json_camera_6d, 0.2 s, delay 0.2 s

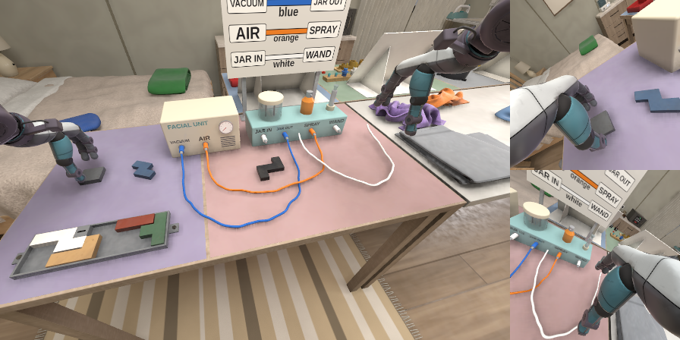R 357 -146 514, 0 71 70, -3 -70 71, 119, tips 21 -14 152, 30 128 154, 5 130 155. L -480 -16 569, -1 71 70, 26 68 -69, 71, tips 21 -12 153, 30 -104 155, 6 -103 155. Camera 1231, 0 -73 -69
{"right": {"position": [0.357, -0.146, 0.514], "rotation": [-0.999, 0.022, -0.023, -0.032, -0.701, 0.713], "gripper": 0.119, "thumb": [0.021, -0.014, 0.152], "index": [0.030, 0.128, 0.154], "middle": [0.005, 0.130, 0.155]}, "left": {"position": [-0.480, -0.016, 0.569], "rotation": [0.965, -0.179, 0.193, 0.263, 0.676, -0.688], "gripper": 0.071, "thumb": [0.021, -0.012, 0.153], "index": [0.030, -0.104, 0.155], "middle": [0.006, -0.103, 0.155]}}

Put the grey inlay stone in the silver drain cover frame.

{"right": {"position": [0.357, -0.146, 0.514], "rotation": [-0.999, 0.022, -0.023, -0.032, -0.701, 0.713], "gripper": 0.119, "thumb": [0.021, -0.013, 0.152], "index": [0.030, 0.129, 0.154], "middle": [0.005, 0.130, 0.155]}, "left": {"position": [-0.480, -0.006, 0.577], "rotation": [0.965, -0.179, 0.193, 0.263, 0.677, -0.688], "gripper": 0.071, "thumb": [0.021, -0.012, 0.153], "index": [0.030, -0.105, 0.155], "middle": [0.006, -0.104, 0.155]}}
